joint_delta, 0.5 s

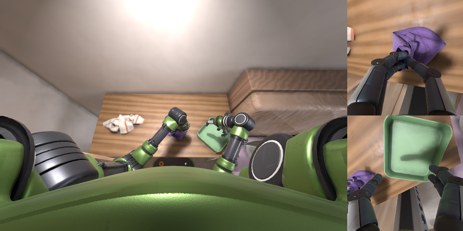R joints 27 -20 128 41 -101 103, 333 -270 932, 0 0 -100, -49 -87 0, 100, tips 0 -59 146, 12 57 147, -12 58 147. L joints -42 -3 104 19 -91 118, 354 -17 871, 9 30 -95, -26 -91 -32, 0, tips 0 6 145, 12 -4 146, -12 -5 147. Torso joints 714. Base. Head 0 66. Camera 91 -1 1696, 41 0 -91, 0 -100 0

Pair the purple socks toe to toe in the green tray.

R500500500500500500501t500500500i500500500m500500500 L480508485487504505501t500477486i500518491m500520490 E500500
